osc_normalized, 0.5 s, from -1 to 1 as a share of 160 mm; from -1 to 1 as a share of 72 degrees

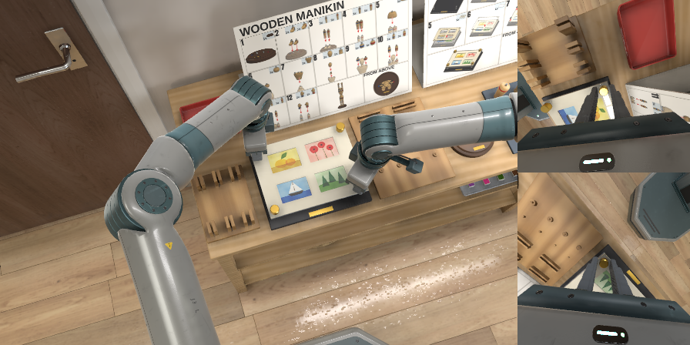R 559 -155 61, 0 -1 -100, -64 77 0, 29. L 714 61 62, 0 1 -100, 99 -17 0, 29. Base. Camera 218 136 1233, 35 -5 -94, -28 -96 -5

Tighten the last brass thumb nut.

[0.000, -0.002, 0.000, 0.001, -0.001, 0.004, 0.55, 0.002, -0.001, 0.000, 0.006, -0.004, 0.005, 0.55, 0.000, 0.000, 0.000]
